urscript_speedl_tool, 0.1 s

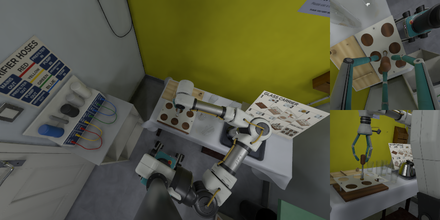R 99 803 311, 0 100 0, -98 0 -21, 45, tips 0 -29 199, 25 14 199, -25 15 199. Base. Camera 994, 0 93 36, 100 0 0

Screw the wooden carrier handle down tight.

speedl(in_tool([-0.006, 0.001, -0.001, 0.00, 0.00, -2.05]), a=5)
rq_move(189)
set_thumb([0.000, 0.000, 0.000])
set_index([0.000, 0.000, 0.000])
set_middle([0.000, 0.000, 0.000])
set_base([0.000, 0.000, 0.00])
